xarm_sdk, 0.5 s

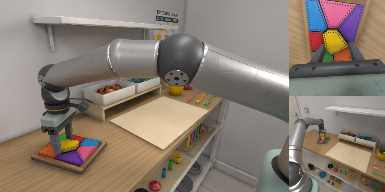R 669 313 43, 0 1 -100, -53 85 0, 61. Base. Camera 178 523 401, 57 -74 -36, -78 -62 3
arm.set_servo_cartesian([669.1, 312.7, 42.6, 179.9, 0.4, -148.1])
arm.set_gripper_position(471)
base.move(0.0, 0.0, 0.0)

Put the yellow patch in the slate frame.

arm.set_servo_cartesian([669.1, 312.6, 39.4, 179.9, 0.4, -148.1])
arm.set_gripper_position(450)
base.move(0.0, 0.3, 0.0)
